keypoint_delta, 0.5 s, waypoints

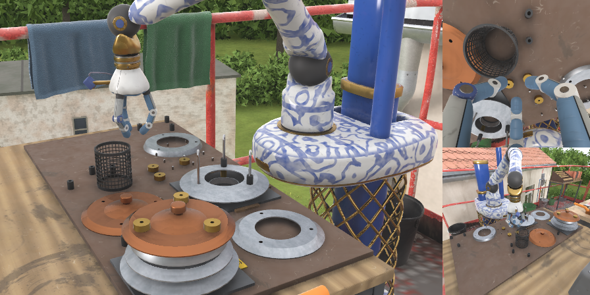R -209 424 1215, 2 100 0, 44 0 90, 31, tips 0 -23 147, 20 11 146, -20 12 147. Base. Camera 1361, 0 36 93, 100 0 0

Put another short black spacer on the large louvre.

R443541524480499506512500494t500500500i500500501m500500500 B500500500
